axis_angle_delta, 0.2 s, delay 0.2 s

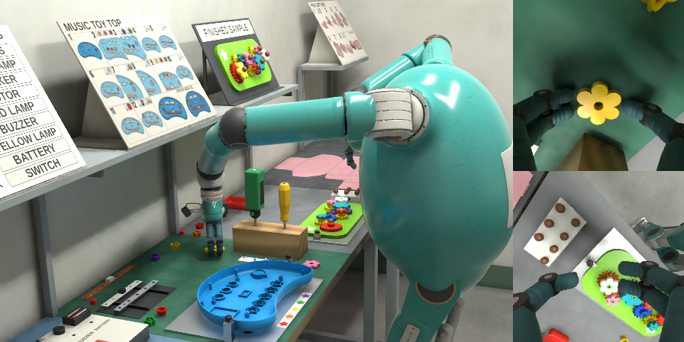R 281 -359 121, 0 0 -100, -77 64 0, 43, tips 0 -31 130, 12 29 131, -12 30 131. L 520 157 4, 0 0 -100, 56 -83 0, 55, tips 0 36 133, 12 -36 134, -12 -36 134. Base. Camera -385 1658 677, 44 -86 -25, -89 -45 -3

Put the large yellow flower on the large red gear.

right position: 0.1 0.0 0.1; rotation: -0.32 -0.95 0.05 0.1; gripper: 4.4; thumb: 0.0 0.0 0.0; index: 0.0 -0.1 0.0; middle: 0.0 0.0 0.0
left position: -0.1 0.1 -0.7; rotation: 0.16 0.99 0.02 0.1; gripper: 4.2; thumb: 0.0 -0.5 -0.4; index: 0.0 0.8 -0.4; middle: 0.0 0.8 -0.4
